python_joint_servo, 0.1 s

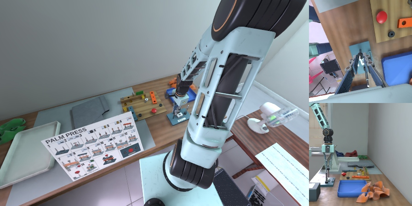R joints 33 24 15 129 -13 28 -108, 377 -121 122, 0 0 -100, 98 19 0, 20. Torso joints 406. Base. Camera -6 119 736, 62 -13 -78, -21 -98 0
arm.servo_j([0.568, 0.426, 0.262, 2.248, -0.228, 0.492, -1.887])
arm.gripper.move(0.020)
torso.move(0.406)
base.move(0.000, 0.000, 0.000)

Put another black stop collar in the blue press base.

arm.servo_j([0.561, 0.441, 0.254, 2.250, -0.238, 0.474, -1.879])
arm.gripper.move(0.000)
